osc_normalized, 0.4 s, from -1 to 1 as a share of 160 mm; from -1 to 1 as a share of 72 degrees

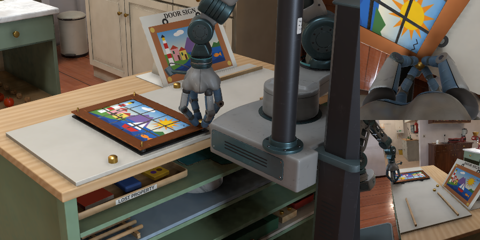R 330 59 849, 0 0 -100, -28 -96 0, 19, tips 0 -18 156, 18 0 156, 0 19 157, -19 0 157. Base. Camera -838 1086 1493, 72 -58 -38, -64 -77 -2

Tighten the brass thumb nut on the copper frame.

[0.000, 0.000, 0.000, 0.000, 0.000, 0.000, 0.56, 0.000, -0.156, 0.050, 0.220, 0.000, 0.090, 0.000, 0.230, 0.097, -0.218, 0.000, 0.093, 0.000, 0.000, 0.000]
